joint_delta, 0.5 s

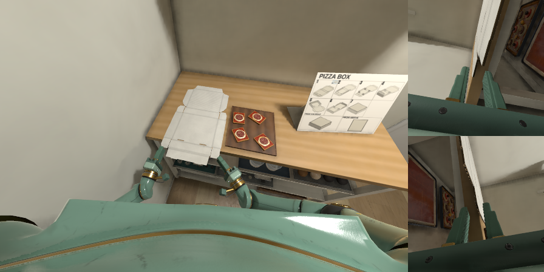R joints 19 27 -87 71 -93 -61 74, 373 -60 879, 82 57 0, 0 0 100, 24. L joints -4 28 -40 71 -115 -51 81, 413 241 879, 98 -18 0, 0 0 -100, 25. Torso joints 487. Base. Camera 96 4 1512, 55 3 -83, 5 -100 0

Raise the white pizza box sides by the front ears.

R520475503474501519501493 L538485492470499514500493 B500500500
